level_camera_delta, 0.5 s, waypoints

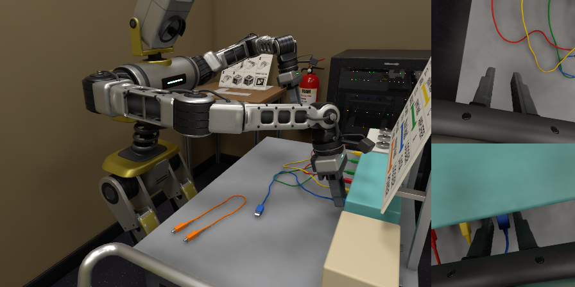R 290 393 619, 26 95 -15, -51 1 -86, 30. L 280 264 1023, 25 96 -14, -51 1 -86, 25. Base. Camera 1292, -1 37 93, 100 3 0

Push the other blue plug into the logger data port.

R494479504500501500504 L500500500
